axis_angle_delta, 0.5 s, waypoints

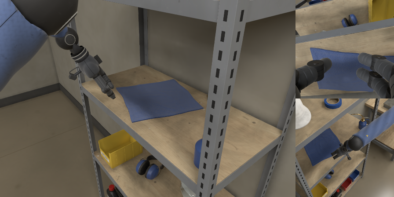R 796 -541 110, 25 -41 -88, 87 49 2, 46, tips 0 -35 176, 15 33 178, -15 33 178. Camera -25 -826 557, 86 13 -50, 14 -99 -2

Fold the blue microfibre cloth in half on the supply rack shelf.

position: -1.2 -9.9 -6.9; rotation: 0.97 0.21 -0.08 13.5; gripper: 4.6; thumb: 0.0 0.0 0.0; index: 0.0 0.0 0.0; middle: 0.0 0.0 0.0
